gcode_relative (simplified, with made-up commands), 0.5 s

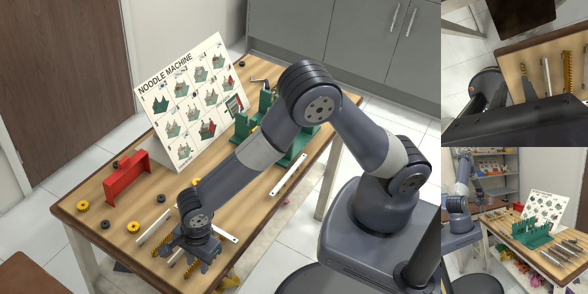R 402 339 831, 0 0 -100, 100 -10 0, 32. Base. Camera 68 831 1791, 35 -63 -69, -87 -50 1

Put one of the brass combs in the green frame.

G91 G1 X1.3 Y-0.9 Z-0.2 A0.1 B0.1 C0.0 S32.5
M100 (base) 21.6 -45.9 0.0
